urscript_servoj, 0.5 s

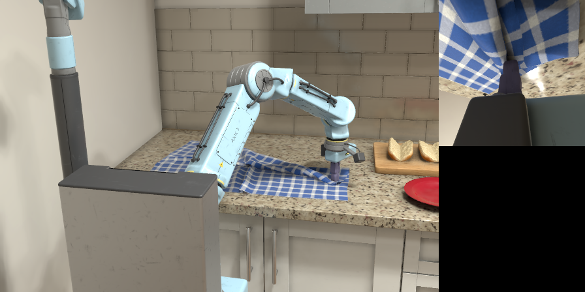R joints 14 42 -26 82 0 71 -124, 568 -285 931, 0 0 -100, 87 -49 0, 0. Torso joints 460. Base. Camera -974 -384 1541, 91 27 -32, 27 -96 -3
servoj([0.2402, 0.7282, -0.4542, 1.4361, -0.0065, 1.2444, -2.1595])
rq_move(255)
set_torso([0.460])
set_base([0.000, 0.000, 0.0000])

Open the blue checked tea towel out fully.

servoj([0.2364, 0.7242, -0.4556, 1.4334, -0.0123, 1.2480, -2.1550])
